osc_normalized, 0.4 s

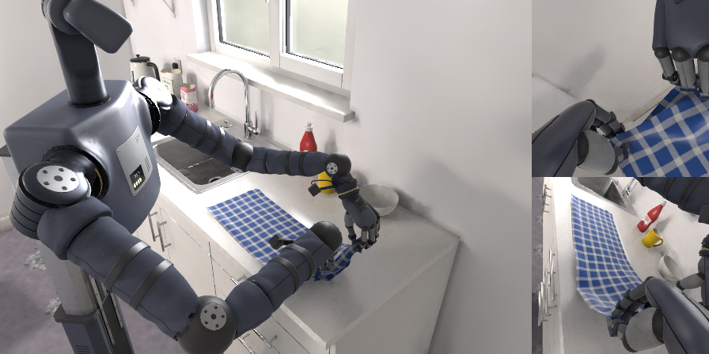R 512 23 1041, 0 0 -100, -5 100 0, 0, tips 16 42 122, 21 57 124, 4 58 124, -12 54 122, -27 56 109. L 630 138 1041, 0 0 -100, -68 73 0, 2, tips 16 -41 122, 21 -58 124, 4 -58 124, -13 -54 121, -28 -57 109. Camera 498 -744 1789, -11 85 -52, 99 11 -3

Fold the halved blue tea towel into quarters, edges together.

[0.091, -0.050, 0.283, -0.011, 0.002, 0.098, 0.99, 0.000, 0.000, 0.000, 0.000, 0.000, 0.000, 0.000, 0.000, 0.000, 0.000, 0.000, 0.000, 0.000, 0.000, 0.000, 0.084, -0.054, 0.259, -0.030, -0.023, 0.021, 1.00, 0.000, 0.000, 0.000, 0.000, 0.000, 0.000, 0.000, 0.000, 0.000, 0.000, 0.000, 0.000, 0.000, 0.000, 0.000]
